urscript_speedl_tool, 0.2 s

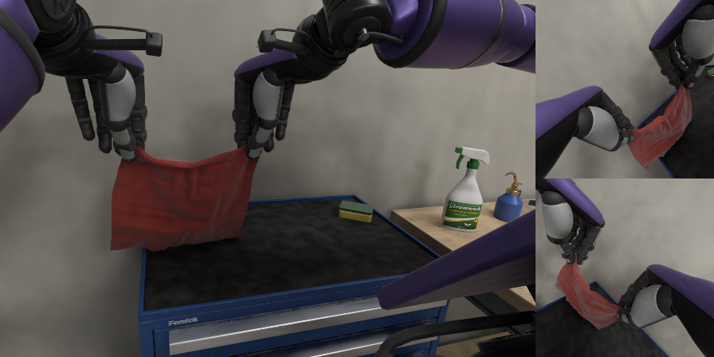R -25 173 710, -14 97 22, -52 -26 82, 0, tips 26 73 218, 37 93 221, 7 89 220, -22 88 213, -48 91 191. L -253 170 652, -2 95 33, 6 33 -94, 0, tips 26 -70 218, 37 -93 221, 7 -89 218, -22 -88 213, -48 -92 191. Camera 431, 2 32 95, 100 -5 0

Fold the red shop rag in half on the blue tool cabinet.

speedl(in_tool([0.031, -0.046, -0.163, 0.01, 0.02, -0.07]), a=5) # right
rq_move(255) # right
set_thumb([0.000, 0.000, 0.000]) # right
set_index([0.000, 0.000, 0.000]) # right
set_middle([0.000, 0.000, 0.000]) # right
set_ring([0.000, 0.000, 0.000]) # right
set_little([0.000, 0.000, 0.000]) # right
speedl(in_tool([0.012, 0.071, -0.177, -0.14, -0.02, -0.14]), a=5) # left
rq_move(255) # left
set_thumb([0.000, 0.000, 0.000]) # left
set_index([0.000, 0.000, 0.000]) # left
set_middle([0.000, 0.000, 0.000]) # left
set_ring([0.000, 0.000, 0.000]) # left
set_little([0.000, 0.000, 0.000]) # left
